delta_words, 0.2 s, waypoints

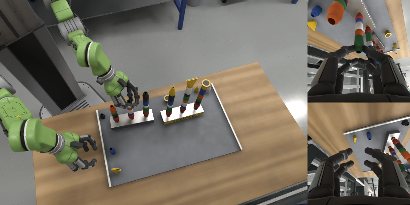R -215 771 181, 39 92 2, -5 0 100, 29, tips 18 -22 146, 18 22 147, -18 22 146, -18 -22 146. L -75 774 387, 47 85 -24, 45 0 89, 10, tips 18 12 146, 18 -13 145, -18 -6 145, -18 4 145. Base. Camera 992, 1 89 45, 100 -1 0

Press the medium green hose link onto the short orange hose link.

R right 0 open 1t500500500i500500500m500499500r500500500 L down 10 away 1 tipaway 0 close 10t500481490i499531482m500530482r500471481 B500500500
